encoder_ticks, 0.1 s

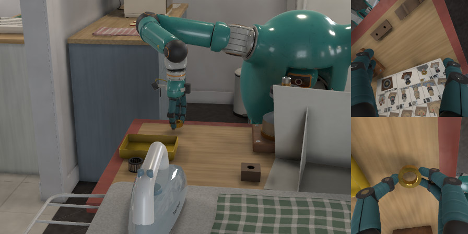R joints -47 86 71 126 97 -83 -137, 300 -471 36, 0 0 -100, -94 34 0, 34, tips 0 -27 145, 12 25 147, -12 24 146. L joints 142 69 -84 101 -62 97 106, 479 151 223, 0 0 -100, 75 67 0, 126, tips 0 75 145, 12 -74 147, -12 -74 147. Torso joints 353. Camera 1777 -532 610, -93 4 -35, 4 100 0
1518,3026,2855,3478,3148,1101,489,34,0,-27,145,12,25,147,-12,24,146,3668,2832,1088,3198,1337,3152,3250,126,0,75,145,12,-74,147,-12,-74,147,353

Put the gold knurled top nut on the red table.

1515,3029,2829,3481,3133,1125,504,19,0,1,134,12,1,139,-12,2,138,3668,2832,1088,3198,1337,3153,3250,126,0,75,145,12,-74,147,-12,-74,147,353
